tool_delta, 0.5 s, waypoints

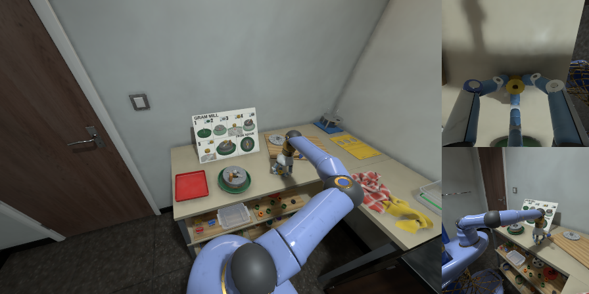R 351 669 578, 0 100 0, -35 0 -94, 26, tips 0 -21 146, 18 10 146, -18 10 146. Base. Camera 683, 0 64 77, 100 0 0

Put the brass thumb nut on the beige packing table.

R500500500500500499511t500493500i505503500m494504500
